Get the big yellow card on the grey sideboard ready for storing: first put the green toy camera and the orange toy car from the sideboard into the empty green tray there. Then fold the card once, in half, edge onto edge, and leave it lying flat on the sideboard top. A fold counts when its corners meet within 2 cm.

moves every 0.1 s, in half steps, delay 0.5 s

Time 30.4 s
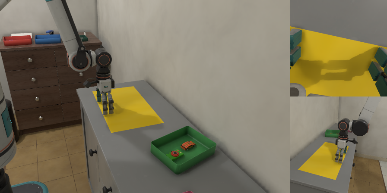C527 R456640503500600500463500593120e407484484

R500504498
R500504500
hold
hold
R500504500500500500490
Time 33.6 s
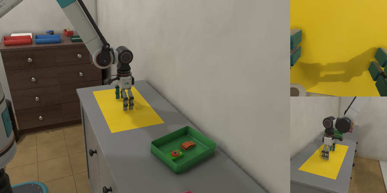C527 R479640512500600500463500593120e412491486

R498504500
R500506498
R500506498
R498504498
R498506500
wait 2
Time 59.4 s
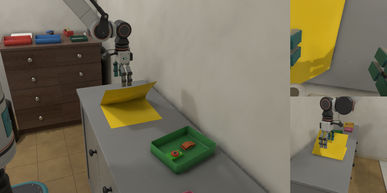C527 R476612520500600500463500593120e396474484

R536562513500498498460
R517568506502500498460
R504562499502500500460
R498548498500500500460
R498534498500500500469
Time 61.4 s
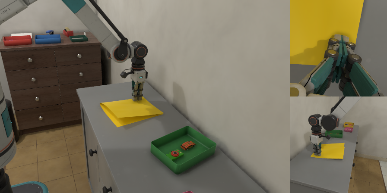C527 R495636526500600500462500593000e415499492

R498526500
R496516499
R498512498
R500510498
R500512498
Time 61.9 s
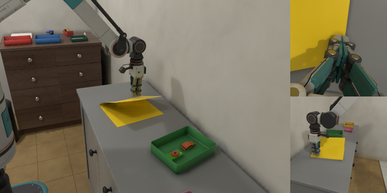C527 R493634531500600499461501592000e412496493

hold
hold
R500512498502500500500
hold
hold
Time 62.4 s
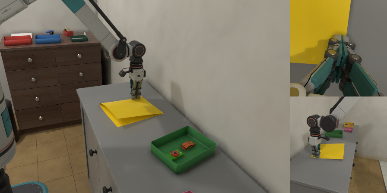C527 R493637531500600499461501592000e414499494

hold
R498484498
R491458495
R461450483
R431458469
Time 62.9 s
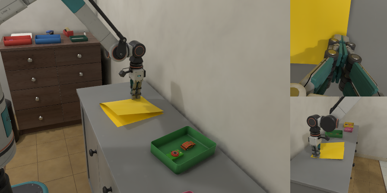C527 R493637531500600500461500592000e414500494

R416476463
R410492462
R410498462
R412500462
R423512466
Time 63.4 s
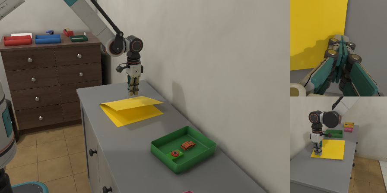C527 R487630529500600500461500592000e410493493

R440526474
R466534485
R489534493
R498526498
R500516498
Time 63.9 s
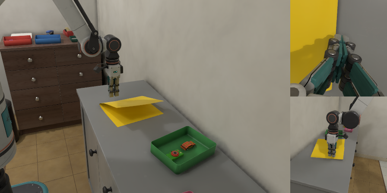C527 R463629519501600500461500592000e400480489

R500510498
R500512498
hold
hold
hold
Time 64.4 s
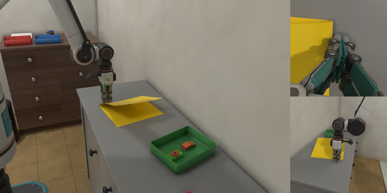C527 R457638516500600500461500592000e403483490

hold
hold
hold
hold
hold
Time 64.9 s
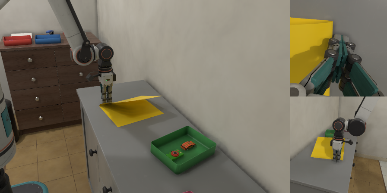C527 R457638516501600500461500592000e404484490

R500512498
hold
R500510498
R500496498500496502500
R500478498500490500500
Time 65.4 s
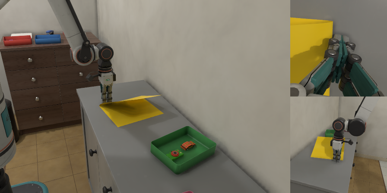C527 R457638516501600500461500592000e404484490

R503458492500484500500
R505448481500482500500
R507478481500486500500
R506518485500492500500
R505534491500496500500
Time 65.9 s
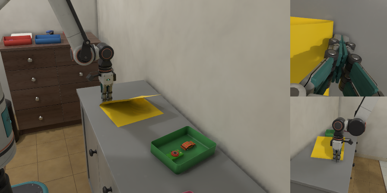C527 R457637516500600500458500591000e403484490

R501528496
R500518498
R498512498
R498512498
R498512500
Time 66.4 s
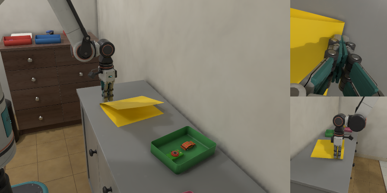C527 R459633513500600500448500585000e401480487

R500514500
hold
hold
hold
hold
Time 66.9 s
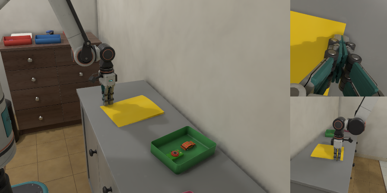C527 R459637512500600500448501585000e404484488

hold
hold
hold
R500494498
R500472498
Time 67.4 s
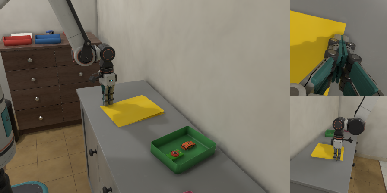C527 R459637512500600499447501585000e405484489

R498448498
R496438499
R496460499
hold
hold
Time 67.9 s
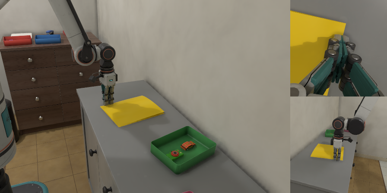C527 R459636512500600499448501585000e404483488

hold
hold
hold
hold
R521496489500500500540
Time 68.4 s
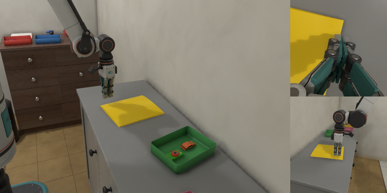C527 R459627512500600500448500585000e398476485

R544496480500500500540
R561498473500498500540
R567502471500498500540
R559520474500500500540
R548538479500500498540
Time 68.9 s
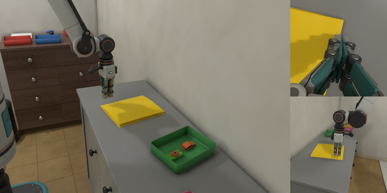C527 R459627512500600500448500585000e398476485

R527546490500500498540
R507548495500500498540
R498538498500500498532
R498524498
R498510500
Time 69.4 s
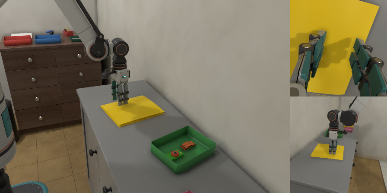C527 R476630506500600500447500585057e405482482

hold
hold
hold
R500500498
R500502498
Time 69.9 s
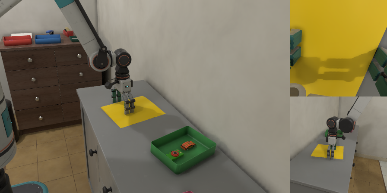C527 R478641505501600500447501585120e412491483

R500502498
R498504498
R498504500
hold
R500504500502500502500
hold
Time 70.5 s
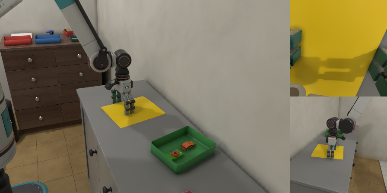C527 R478642505501600500447501585120e413492483

hold
R498504500
hold
R498504500502500500490
R498504498502500502490
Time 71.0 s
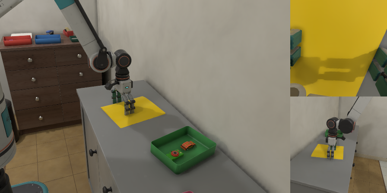C527 R478642505501600499447501585120e413492483

R500504498502500502490
R500506500502500500490
R498506500502500502490
R498508500502500502490
R498508500502500500490
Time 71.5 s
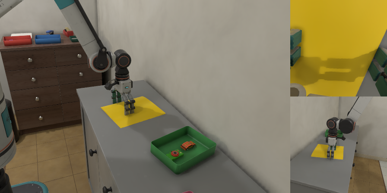C527 R478642505501600499447501585119e413492483

R498510500
hold
hold
R500486498502500502510
R498458498
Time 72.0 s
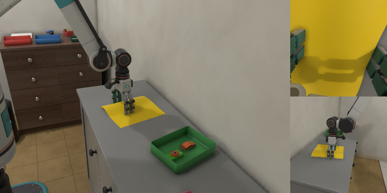C527 R478641505501600499447501585111e413491483

R492428489
R487408478
R478410459
R470424442
R464434428
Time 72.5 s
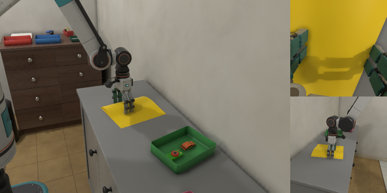C527 R478638505500600500447500585104e412490483

R463442420
R461446419
R461446421498500500500
R461448423
R464450428
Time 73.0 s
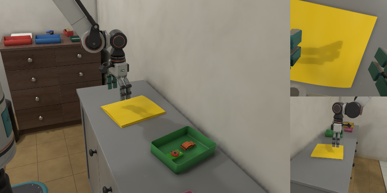C527 R473616494500600501447500585120e399474475

R469458440
R475466451
R483476464
R487482476
R492490489
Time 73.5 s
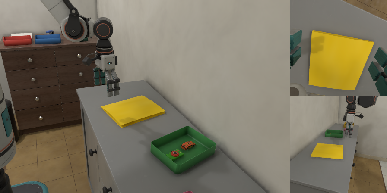C527 R462602473500600501447500585120e383461463

R495496497
hold
hold
hold
hold
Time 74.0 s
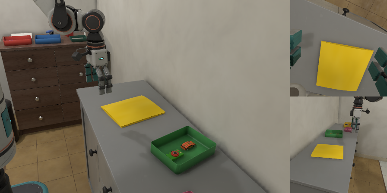C527 R457595462500600500447500585120e373456458

hold
hold
hold
hold
hold
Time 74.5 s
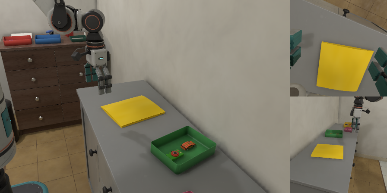C527 R457595462500600500447500585120e372455458

hold
hold
hold
hold
hold
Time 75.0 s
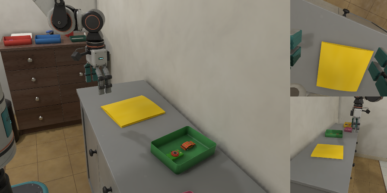C527 R457595462500600500447500585120e372455458

done
